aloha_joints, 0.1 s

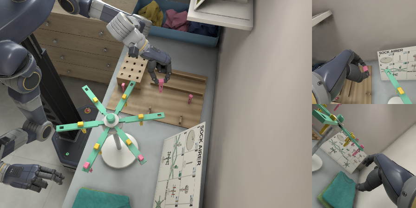R joints 105 18 -10 109 85 -108 -65, 255 -476 1053, 59 -2 -81, 80 21 57, 70, tips 15 4 125, 24 89 126, 6 89 125, -10 40 66, -21 39 60. L joints -7 80 -48 85 25 -113 86, 532 -65 1199, 17 -30 -94, -91 -40 -4, 7, tips 15 -32 124, 15 -62 125, 7 -44 65, -10 -42 58, -21 -41 52. Torso joints 632. Base. Camera 623 -575 1893, -10 50 -86, 97 25 3
[-0.116, 1.391, -0.841, 1.492, 0.431, -1.975, 1.493, 0.07, 0.015, -0.032, 0.124, 0.015, -0.062, 0.125, 0.007, -0.044, 0.065, -0.010, -0.042, 0.058, -0.021, -0.041, 0.052, 1.835, 0.316, -0.172, 1.903, 1.484, -1.890, -1.130, 0.73, 0.015, 0.004, 0.125, 0.024, 0.089, 0.126, 0.006, 0.089, 0.125, -0.010, 0.040, 0.066, -0.021, 0.039, 0.060, 0.632, 0.000, 0.000, 0.000]

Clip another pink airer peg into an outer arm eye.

[-0.234, 1.443, -0.864, 1.317, 0.398, -1.909, 1.520, 0.00, 0.016, -0.039, 0.122, 0.016, -0.055, 0.124, 0.007, -0.045, 0.065, -0.010, -0.042, 0.058, -0.021, -0.041, 0.052, 1.835, 0.320, -0.172, 1.904, 1.487, -1.890, -1.125, 0.74, 0.015, 0.004, 0.125, 0.024, 0.089, 0.126, 0.006, 0.089, 0.125, -0.010, 0.041, 0.066, -0.021, 0.039, 0.060, 0.631, 0.000, 0.000, 0.000]
